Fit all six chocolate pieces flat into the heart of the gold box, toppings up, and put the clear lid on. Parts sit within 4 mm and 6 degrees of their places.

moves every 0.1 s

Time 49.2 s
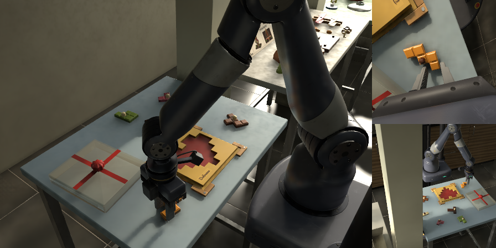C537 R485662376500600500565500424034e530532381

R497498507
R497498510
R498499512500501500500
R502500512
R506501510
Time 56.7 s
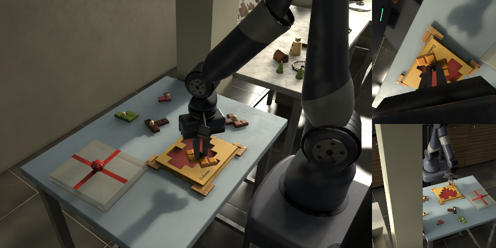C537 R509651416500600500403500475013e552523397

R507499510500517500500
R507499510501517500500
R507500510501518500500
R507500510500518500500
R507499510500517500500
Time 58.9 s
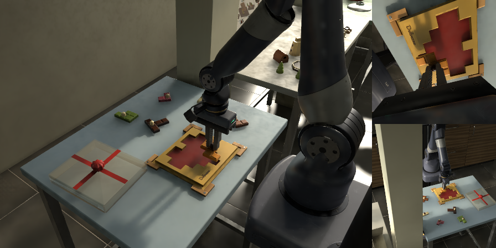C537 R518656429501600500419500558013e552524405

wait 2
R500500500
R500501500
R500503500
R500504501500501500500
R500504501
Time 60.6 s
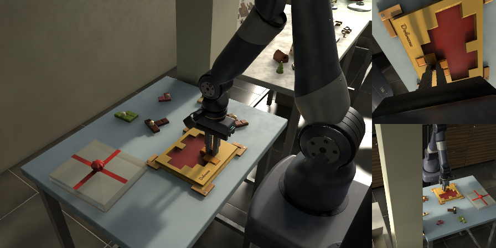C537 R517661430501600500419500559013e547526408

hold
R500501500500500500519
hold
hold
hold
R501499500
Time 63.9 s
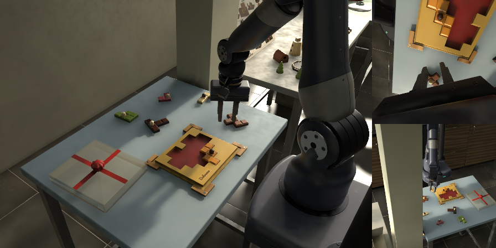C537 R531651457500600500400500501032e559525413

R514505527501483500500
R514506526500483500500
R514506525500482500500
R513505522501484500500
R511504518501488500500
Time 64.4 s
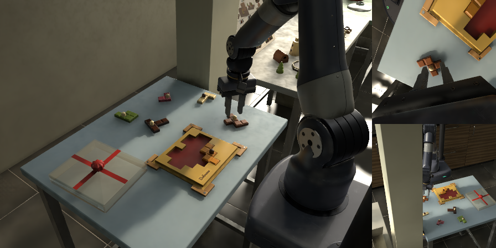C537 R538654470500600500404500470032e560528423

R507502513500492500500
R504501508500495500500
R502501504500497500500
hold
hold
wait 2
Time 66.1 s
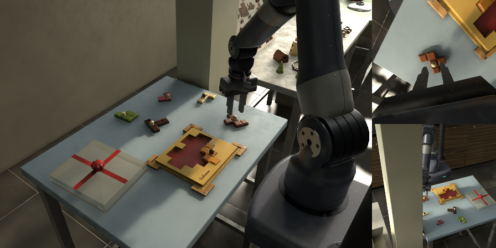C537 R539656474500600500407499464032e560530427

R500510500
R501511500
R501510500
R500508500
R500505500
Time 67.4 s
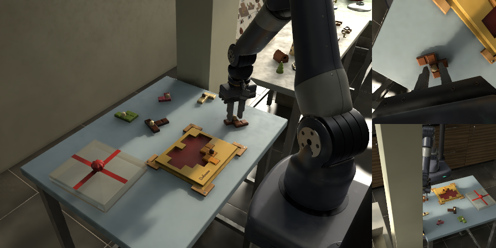C537 R539662474500600501407500464027e558533431

R500499500500500500495
hold
R501500500500500500495
R501500500
R500500500500500500495
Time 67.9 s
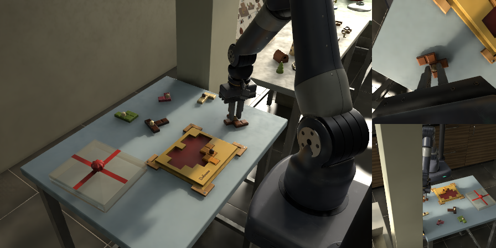C537 R540662474500600501407500464017e558533431

hold
R500499499500500500496
hold
R501500500500500500496
R501500500
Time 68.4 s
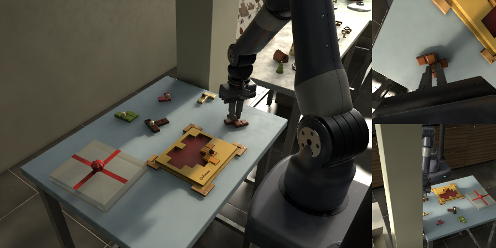C537 R539662474500600501407500464013e558533431

hold
hold
R500495500500498500500
R500489499500496500500
R500481499500494500500
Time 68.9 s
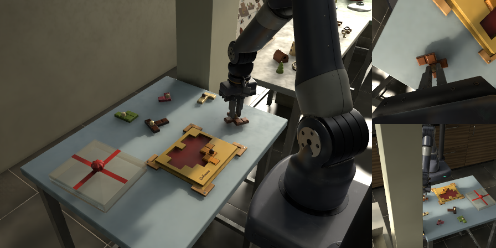C537 R539659474500600501408500460013e558532429

R500475499500492500500
R497476496500488500500
R494481491500484500500
R492490487499482500500
R490497485499482500500
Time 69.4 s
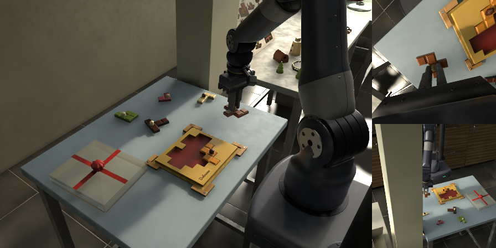C537 R537650470500600500420500440013e561527420

R489500484500482500500
R489499484500483500500
R490499484500483500500
R491500485500483500500
R491500485500483500500
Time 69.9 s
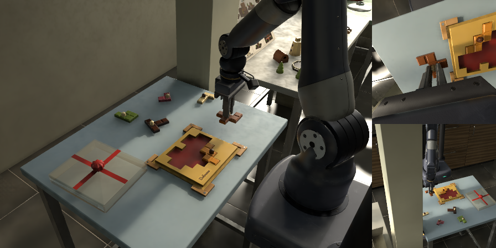C537 R531650461500600500447500416013e559525416

R490499485500483501500
R489499484500482501500
R490500484500482500500
R490500485500482500500
R490499484499483500500
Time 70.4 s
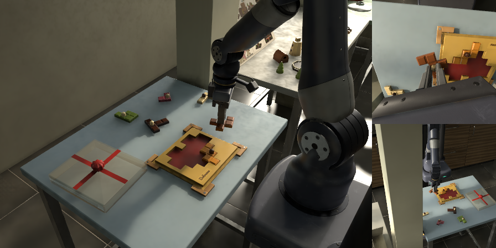C537 R525650453500600500478500402013e557524412

R490499484499483500500
R490500484500483500500
R489500485500483500500
R489499485500482500500
R490499485500482500500
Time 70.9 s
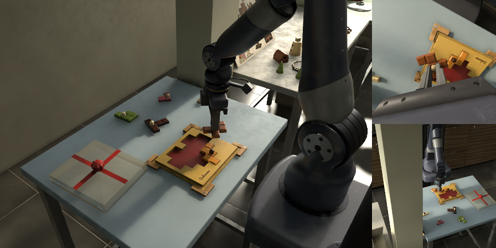C537 R520650445500600500507500400013e556524408

R490500485500483501500
R490500485499483501500
R490500485499483500500
R490500484500482500500
R490500484500482500500
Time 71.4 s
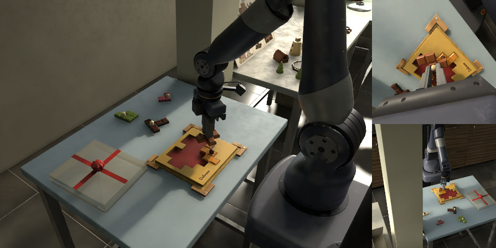C537 R514650435500600500543500410013e554524405

R490499485500483500500
R490499485500483500500
R490499484500483501500
R491500485500483501500
R491500485500483500500
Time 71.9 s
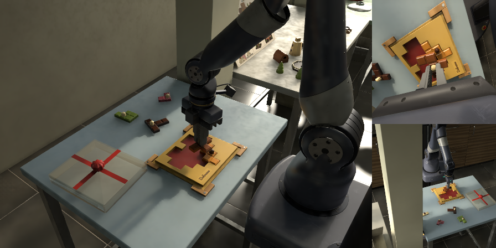C537 R508650427500600500570500428013e552523401

R491503486499484500500
R494509490499487500500
R497515495500491500500
R500514498
R501509500500498500500
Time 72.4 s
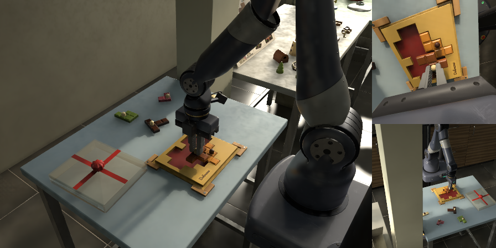C537 R506655423500600500581500442013e546525402

R501504500
hold
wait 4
R501499501
hold
R501500501
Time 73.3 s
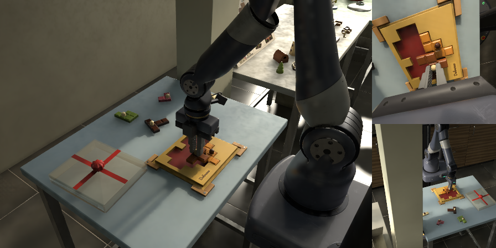C537 R506656423500600500582500442013e546526403

hold
hold
R500500500
R500501500
R500503500
R500505500
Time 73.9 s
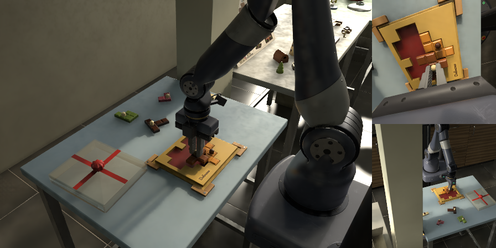C537 R505657423500600500582500442013e545526403

R500505500
R501505500
R501505500
R501505500
R501504500
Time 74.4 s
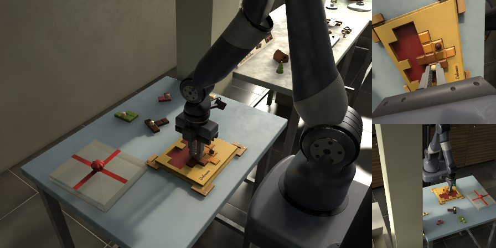C537 R505660423500600500582500442013e542527405

R501504500
hold
R500501501
R500501501
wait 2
R500501500500500500519
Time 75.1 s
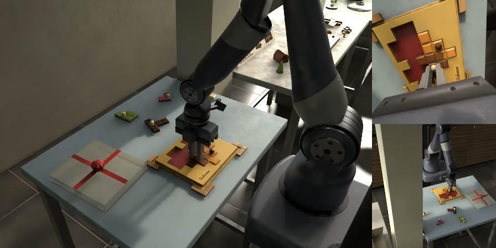C537 R505661423500600500581500442013e541528405

hold
hold
hold
hold
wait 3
R501497500
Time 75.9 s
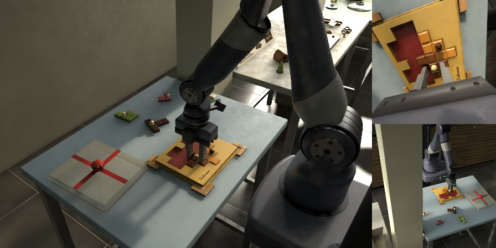C537 R505661423500600500582500442032e541528405

R501493500
R501487500
R501481501
R501481501
R500486500
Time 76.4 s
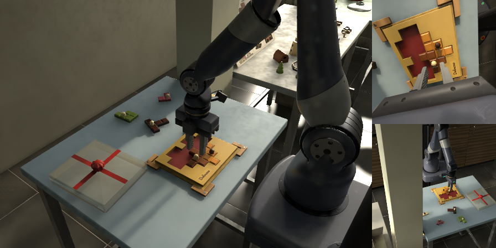C537 R506654423500600500581500442032e547525402

R500493500
hold
hold
hold
R498499503
R495499507500502501500
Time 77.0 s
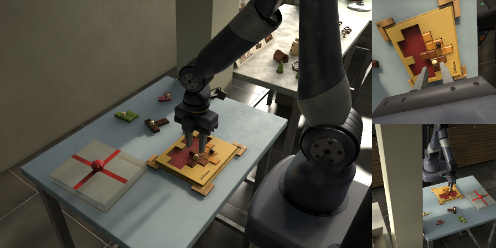C537 R505652424500600500581500442032e548525401

R491498513500504501500
R487498518500505500500
R481498524500506500500
R477498529500507500500
R477498530500508500500
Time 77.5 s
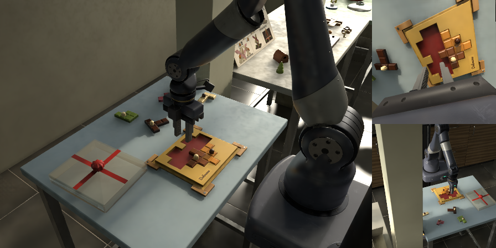C537 R495651436500600499574500433032e543528407

R477498530500508500500
R477499530500508500500
R477501530501508500500
R477503529501508500500
R476505529500508500500
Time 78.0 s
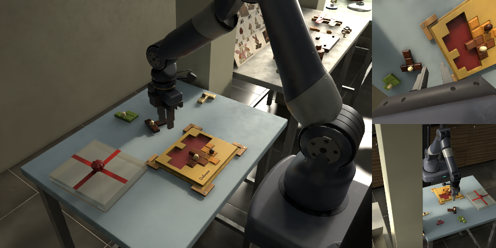C537 R482652453500600500563500422032e534535416

R476506529500508501500
R477506527500508501500
R480504522501507500500
R485503517501505500500
R491502511500503501500
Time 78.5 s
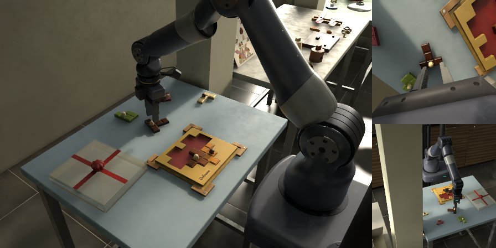C537 R471655465500600500553500415032e525545424

R495500507500502501500
hold
hold
hold
hold
R501501500
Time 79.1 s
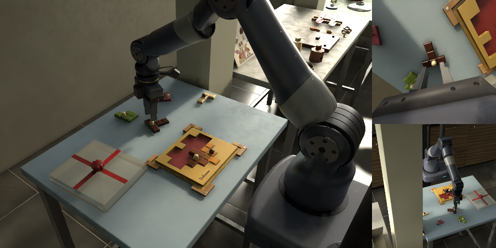C537 R470655466500600500552500415032e525546425

R501502500
R500504500
R500506500
R500509500
R501510500
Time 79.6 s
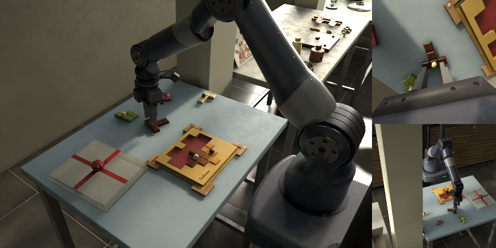C537 R469659466500600500552500415032e523548426

R501509500
R501507500
R501504500
R502502500
hold
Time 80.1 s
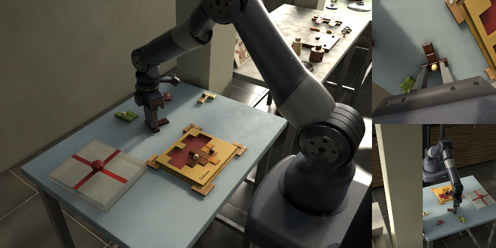C537 R469662466500600500552500415032e522549427

R501500500
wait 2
R501499499500500500495
hold
R501499500
R501499500500500500495
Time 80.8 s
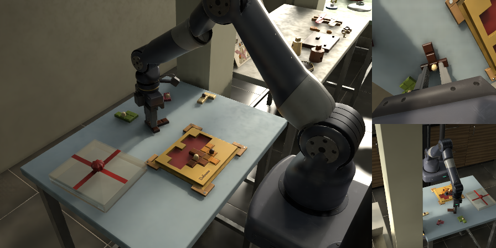C537 R469662466500600500552500415023e522549427

hold
R501499500500500500495
hold
R501500500500500500495
hold
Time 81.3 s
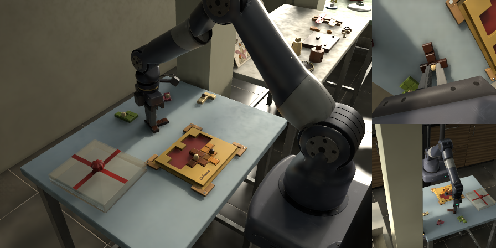C537 R469662466500600500552500415013e522549427

R501500500500500500496
hold
R501500500500500500496
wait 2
R501495499500502500500
R501490499500503500500
R501481500500506500500
R501474500500509501500
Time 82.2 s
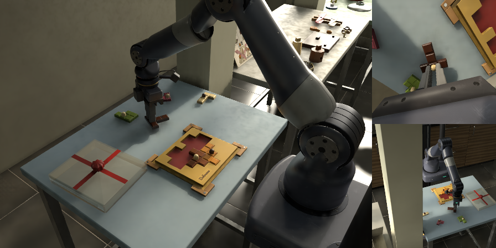C537 R469656466500600500546500411013e523548426

R503475498500513500500
R506481496500516500500
R507490495500518500500
R508496494500518500500
R509500493500518500500
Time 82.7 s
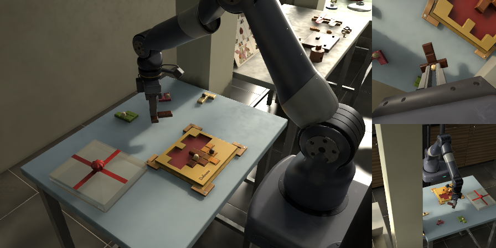C537 R472650464500600500516500401013e528542423

R509499493500518500500
R509499493500517500500
R509499493500517500500
R509499493500518500500
R509499494500518500500
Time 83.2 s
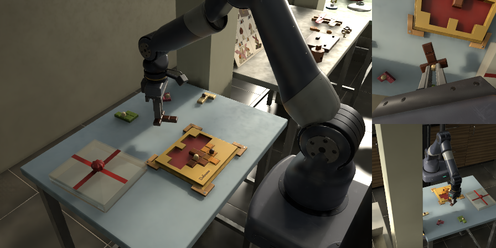C537 R477650460500600500483500401013e530539421

R509499494500518500500
R509499494500517500500
R509499493500517500500
R509500493500518500500
R509499493500518500500
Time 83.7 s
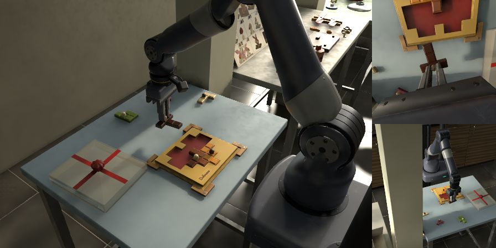C537 R481650457500600500451500413013e533537419

R508499494500517500500
R509499494500518500500
R509499494500518500500
R509499493500517500500
R509499493500517500500
